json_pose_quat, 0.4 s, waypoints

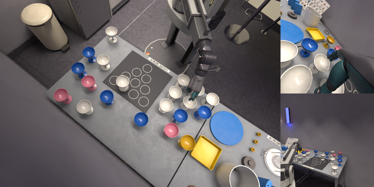R 451 634 151, 0 0 -100, 71 70 0, 93, tips 15 -10 122, 24 103 119, 6 105 123, -8 31 78, -18 32 70. Base. Camera 940 718 981, -22 -27 -94, -85 52 5
{"arm": {"position": [0.451, 0.634, 0.151], "rotation": [0.002, -0.388, -0.922, -0.001], "gripper": 0.093, "thumb": [0.015, -0.010, 0.122], "index": [0.024, 0.103, 0.119], "middle": [0.006, 0.105, 0.123], "ring": [-0.008, 0.031, 0.078], "little": [-0.018, 0.032, 0.070]}, "base": [0.000, 0.000, 0.000]}

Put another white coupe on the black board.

{"arm": {"position": [0.334, 0.738, 0.127], "rotation": [0.001, -0.325, -0.946, 0.000], "thumb": [0.015, -0.009, 0.122], "index": [0.024, 0.104, 0.119], "ring": [-0.009, 0.031, 0.077]}}
